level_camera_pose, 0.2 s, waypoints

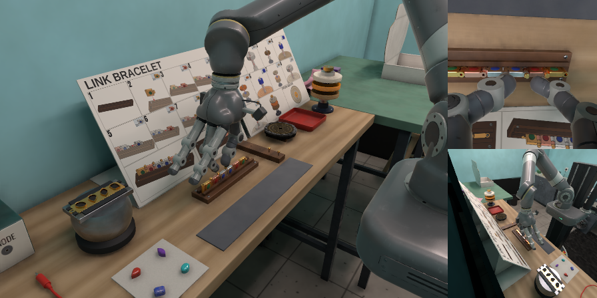R -9 403 683, -6 99 -8, -61 -10 -79, 16, tips 0 -20 175, 30 125 157, 0 20 178, -30 124 158. Camera 473, 0 48 88, 100 0 0
R498601421494599492439490421016t500500500i500500500m500500500r500500500

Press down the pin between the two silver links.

R498604421494599492439490422018t500498501i500499500m500501500r500501499
